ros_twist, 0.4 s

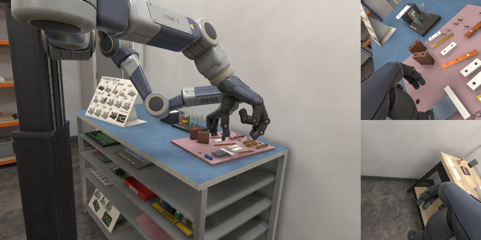R 493 -242 256, 1 0 -100, 100 0 1, 49, tips 15 14 125, 24 79 126, 6 78 125, -10 40 66, -21 40 60. L 517 214 102, 0 1 -100, 47 -88 -1, 50, tips 15 -14 124, 23 -79 126, 6 -79 125, -10 -40 66, -21 -40 59. Base. Camera 344 -817 428, 1 97 -25, 100 0 4

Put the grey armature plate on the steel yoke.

right_twist: {linear: {x: 0.000, y: 0.001, z: 0.000}, angular: {x: 0.00, y: 0.00, z: 0.00}}
right_gripper: {position: 0.049}
right_thumb: {thumb_x: 0.000, thumb_y: 0.000, thumb_z: 0.000}
right_index: {index_x: 0.000, index_y: 0.000, index_z: 0.000}
right_middle: {middle_x: 0.000, middle_y: 0.000, middle_z: 0.000}
right_ring: {ring_x: 0.000, ring_y: 0.000, ring_z: 0.000}
right_little: {little_x: 0.000, little_y: 0.000, little_z: 0.000}
left_twist: {linear: {x: 0.012, y: -0.052, z: -0.064}, angular: {x: -0.01, y: 0.00, z: 0.20}}
left_gripper: {position: 0.050}
left_thumb: {thumb_x: 0.000, thumb_y: 0.000, thumb_z: 0.000}
left_index: {index_x: 0.000, index_y: 0.000, index_z: 0.000}
left_middle: {middle_x: 0.000, middle_y: 0.000, middle_z: 0.000}
left_ring: {ring_x: 0.000, ring_y: 0.000, ring_z: 0.000}
left_little: {little_x: 0.000, little_y: 0.000, little_z: 0.000}
cmd_vel: {linear: {x: 0.000, y: 0.000}, angular: {z: 0.000}}
